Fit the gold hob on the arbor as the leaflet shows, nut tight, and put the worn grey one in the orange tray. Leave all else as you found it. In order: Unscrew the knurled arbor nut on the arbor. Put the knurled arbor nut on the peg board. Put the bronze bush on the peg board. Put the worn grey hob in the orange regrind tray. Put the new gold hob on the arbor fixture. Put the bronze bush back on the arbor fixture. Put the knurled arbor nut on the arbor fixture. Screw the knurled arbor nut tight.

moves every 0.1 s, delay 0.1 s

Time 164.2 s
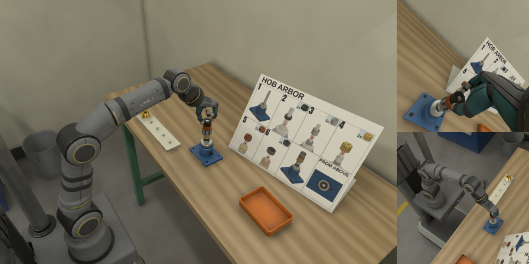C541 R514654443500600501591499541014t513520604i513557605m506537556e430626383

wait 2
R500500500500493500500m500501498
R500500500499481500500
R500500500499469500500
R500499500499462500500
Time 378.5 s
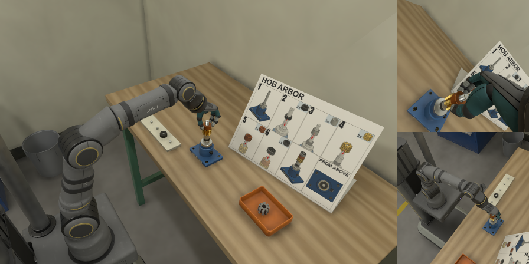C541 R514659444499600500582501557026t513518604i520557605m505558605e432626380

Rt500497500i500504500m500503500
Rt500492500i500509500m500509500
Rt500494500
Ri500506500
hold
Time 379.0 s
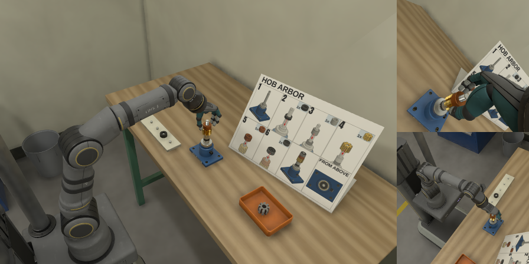C541 R514659444499600500582501557040t513512604i520564605m505565605e432626380

hold
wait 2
R500493500
R500486500
R500481500
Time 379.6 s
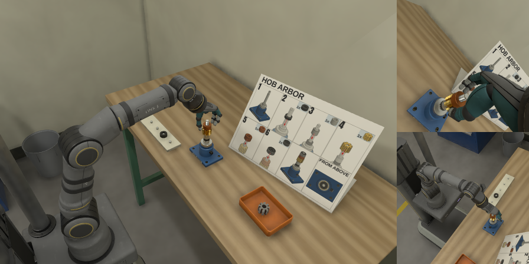C541 R514659444499600500582501557043t513511604i520567605m505567605e432626380

R499480500
R499479500
R498478501
R492479504
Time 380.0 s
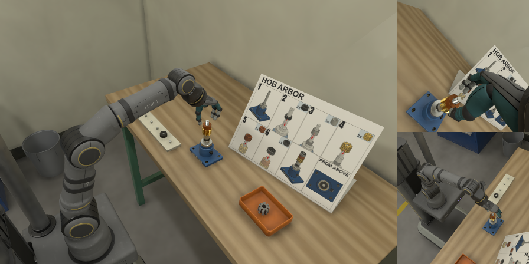C541 R513652444499600500582501557043t513511604i520567605m505567605e433626381

R484483509
R473494515
R464504519
R458513522
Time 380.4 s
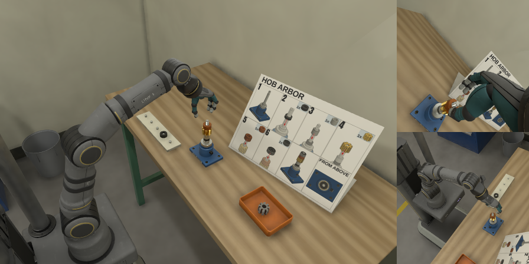C541 R509646446499600500582501557043t513511604i520567605m505567605e432626381

R455515523
R455516523
R457516521
R461520520
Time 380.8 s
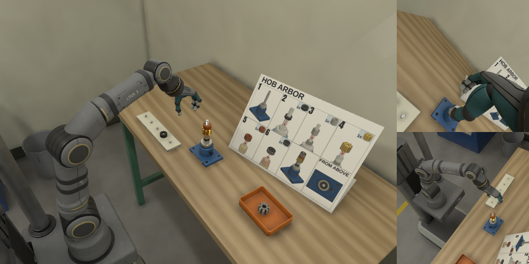C541 R494651454499600500582501557043t513511604i520567605m505567605e425624379

R465526519
R469533519
R472538518
R475540517
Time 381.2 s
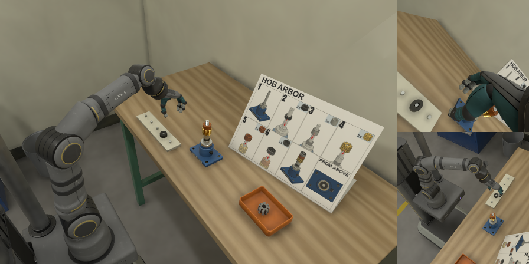C541 R481659461499600500582501557043t513511604i520567605m505567605e420624378

R478540515
R484539510
R490538505
R495535502
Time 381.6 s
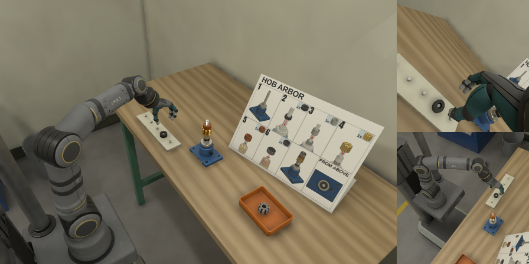C541 R473673466499600499582501557043t513511604i520567605m505567605e419624378

R498531500
R499525500
R501520499
R501516500
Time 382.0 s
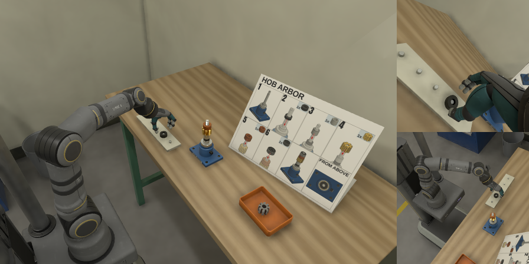C541 R472684467499600499582501557043t513511604i520567605m505567605e420624379

R501512500
R501508499
hold
hold
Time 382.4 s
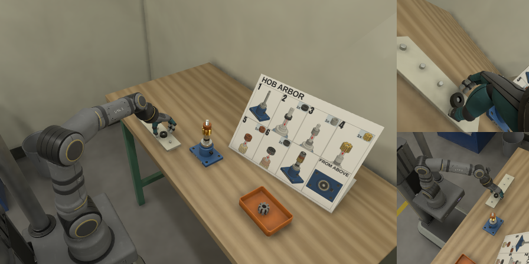C541 R472688467499600500582501557043t513511604i520567605m505567605e421624379

hold
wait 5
R500500500t500506500i500496500m500496500
R500500499
Ri500496500m500496500
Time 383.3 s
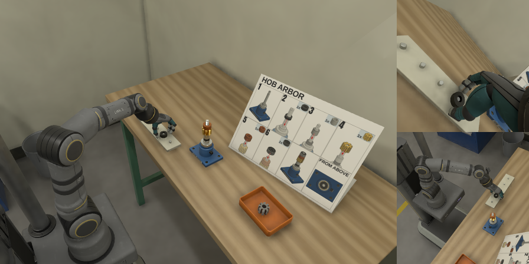C541 R472689467499600500582501557039t513513604i520565605m505566605e420624379

R500500499t500504500i500496500m500496500
Rt500504500i500496500m500496500
Rm500496500
Rt500503500i500497500m500496500
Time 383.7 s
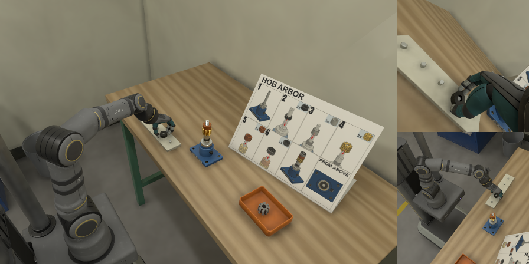C541 R472689466499600500582501557029t513518604i520560605m505561605e420624379

Rt500503500i500497500m500496500
Rt500504500m500496500
Rt500499500i500497500m500501500
Rt500503499i499500500m500499499
Rt500507499i499498500m500497499
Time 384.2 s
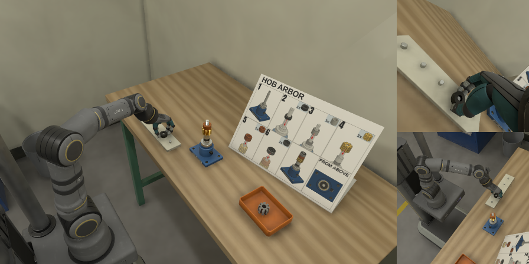C541 R472689466499600500582501557026t513519605i520558605m505558605e420624379

Rt501509498
Rt500506499
R501497500t500506499i500497499
R500494501m500496499
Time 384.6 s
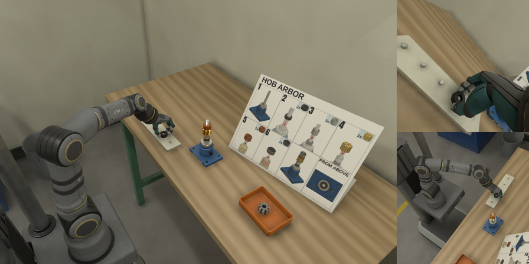C541 R472689466499600500582501557024t513521604i520558605m505558605e420624379

R500490501t500506499
R500488500t500507499
R501485499500497500500
R502481499500494500500
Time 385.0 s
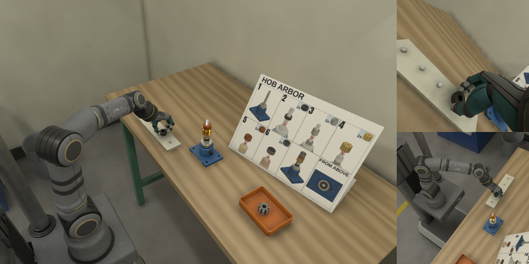C541 R471686467499600500582501557024t513521604i520558605m505558605e420624379

R503474498500491500500
R504468497501490500500t500508498
R508463494500490500500i500497500
R512459492500490500500m500496499
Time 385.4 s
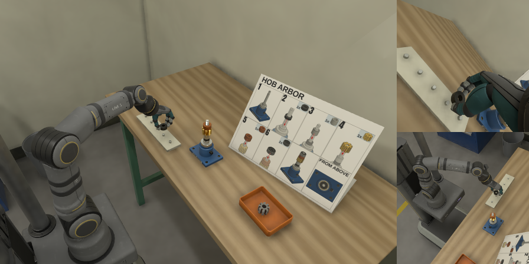C541 R472677466499600500576501565024t513521604i520558605m505558605e418624377

R519458488500490500500i499496499
R524460485500490501500t500508498m500495498
R528463483500490500500
R530464483500490500500
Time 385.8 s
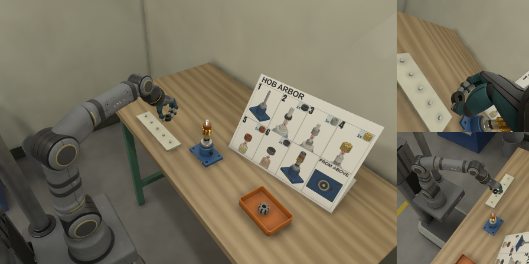C541 R478663462499600500568501573024t513521604i520558605m505558605e418624376

R532464483500490500500
R533464482500490500500
R535467481500490500500
R536471480500490500500
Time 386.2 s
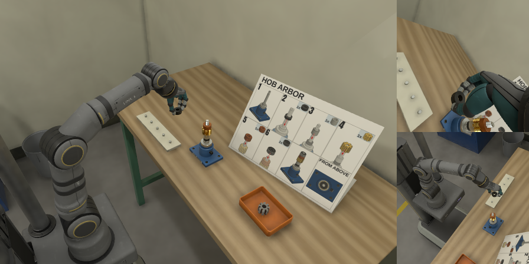C541 R488651456499600499559501581024t513521604i520557605m505557605e423624378

R539478480500490500500
R541486479500490500500
R541494480500490500500
R539499481500490500500
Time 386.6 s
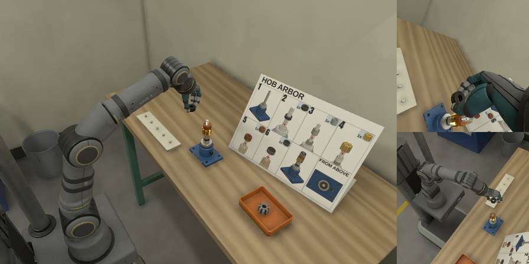C541 R501644450499600499548501587024t513521604i520557605m505557605e431626381

R533503483500490500500
R527506485500490500500
R517510490500490500500
R509513494500491500500
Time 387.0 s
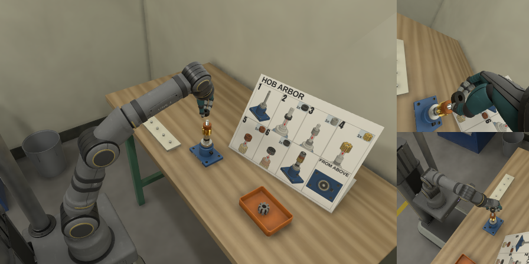C541 R512645444499600499538502593024t513521604i520557605m505557605e441629383

R503513499500494500500
R501510500
R500506501
hold
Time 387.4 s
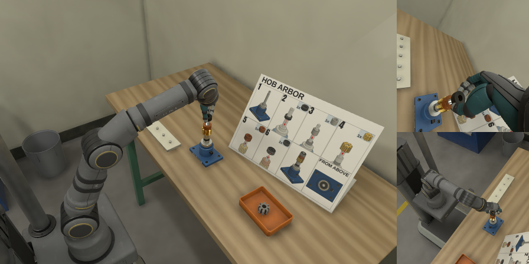C541 R513649443499600499531501595024t513521604i520557605m505557605e443630383

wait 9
R501500500
R501501500
R501502500
hold
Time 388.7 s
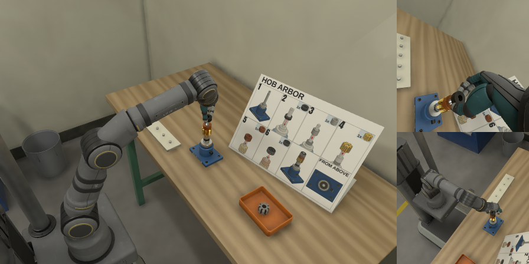C541 R513650444499600499531501595024t513521604i520557605m505557605e443630383

R501502500
hold
R501502500
R501503500
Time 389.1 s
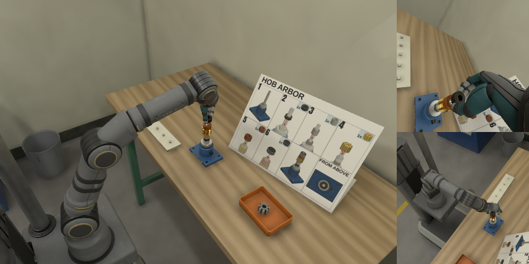C541 R513651444499600499531501595024t513521604i520557605m505557605e443630383

R501504500
R501504500
R501499500
hold
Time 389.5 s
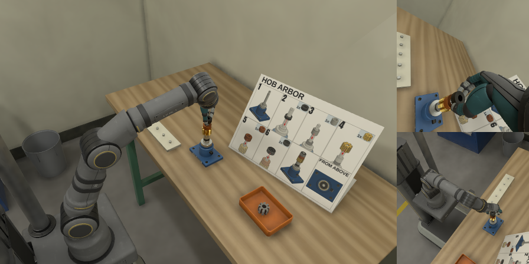C541 R514652444499600499531502595024t513521604i520557605m506557605e443629383

hold
hold
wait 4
R500500501
hold
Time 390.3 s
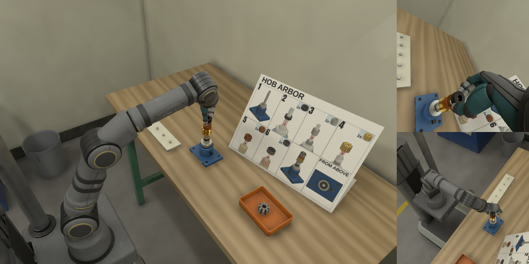C541 R514651444499600499531502595024t513520604i520557605m506557605e443630383

R500501500
R500501500
R500502500
hold
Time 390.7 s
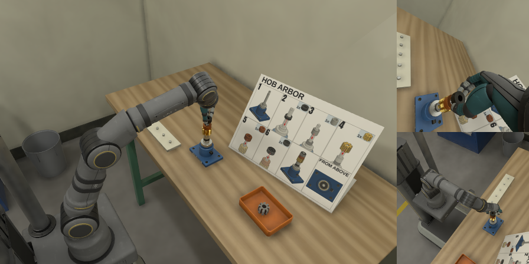C541 R513651444499600499531501595024t513520604i520557605m506557605e443629383

R500502500
R500502500
R501503500
R501503500
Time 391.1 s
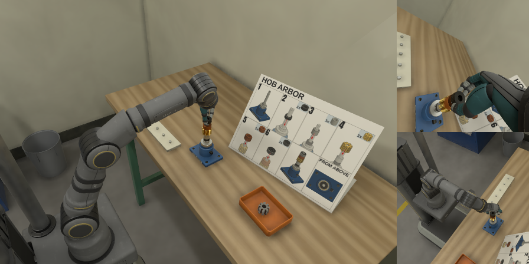C541 R513652444499600499531502595024t513520604i520557605m506557605e442629382

hold
R501502500t501510498i500497500m499497500
hold
R501502500
hold
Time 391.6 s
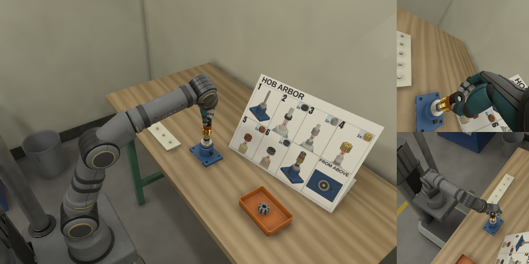C541 R513653444499600499531501595024t513520604i520557605m505557605e442629382

R501503501
R501500500
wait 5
R500500501500503500500
R500500500500506500500t500509498
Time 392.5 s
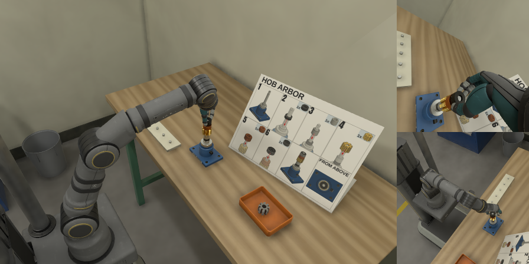C541 R513653443499600499531501595023t513521604i520557605m505557605e442629382

R500500501500511500500
R501501501500515500500
R501501501500519500500
R501500500500522500500
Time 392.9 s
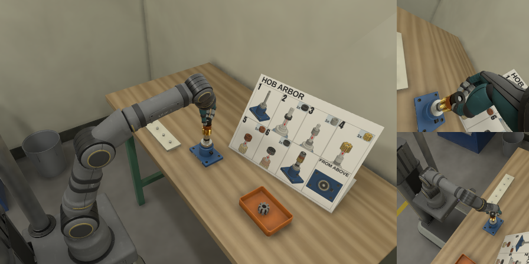C541 R513653444499600499543501590024t512521604i520557605m505557605e439628382

R501500500500523500500t501508498i500498499
R501500500500524500500
R501500500500523500500
R501501500500523500500
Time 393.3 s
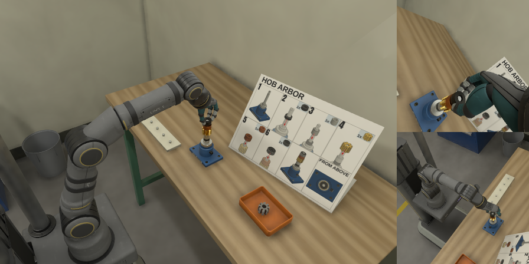C541 R513653443499600499566502575024t512521604i521557605m505557605e435627381

R501500500500523500500
R501501499500524500500t502508499
R501500499500524500500
R501500499500524500500
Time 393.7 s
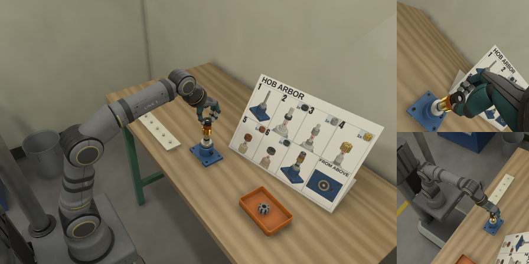C541 R513653443498600500584502555024t512521604i521557605m505557605e432626381

R501500500500523500500
R501501500500523500500
R501501500500523499500
R501501500500523500500
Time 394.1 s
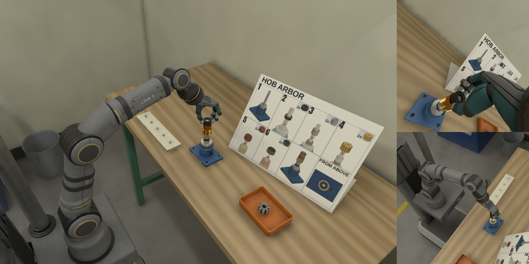C541 R513653443498600500595501530024t513521604i521557605m505557605e432626383

R501501500500523500500
R501501500500523500500
R500501500500524500500
R500501500500524500500
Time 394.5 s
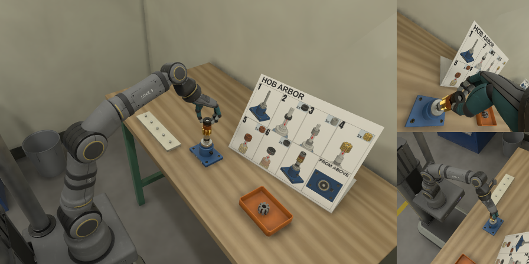C541 R513653443499600501600501504023t513521604i521557605m505557605e433627386

R501501500500523500500
R501501500500523500500
R501501500500521500500
R501501500500520500500
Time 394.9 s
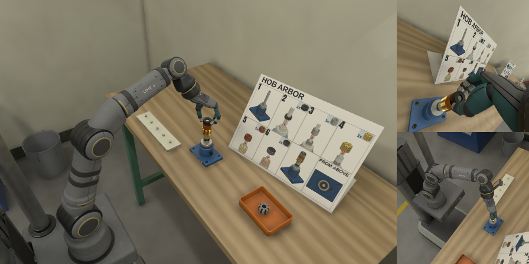C541 R513653443499600501597501477023t513521604i521558605m505557606e436629390

R501501500500516500500
R500500500500512501500
R500500500500507501500
hold
